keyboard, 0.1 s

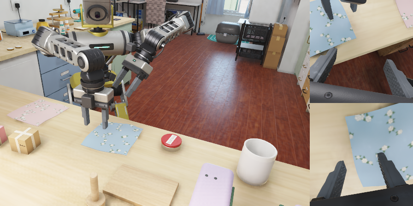R -164 429 649, 1 100 -1, 96 -1 -27, 54. L -96 365 780, -52 76 -39, -60 0 80, 79. Camera 466, 3 47 88, 100 -6 0

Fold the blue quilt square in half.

R> a1 f2
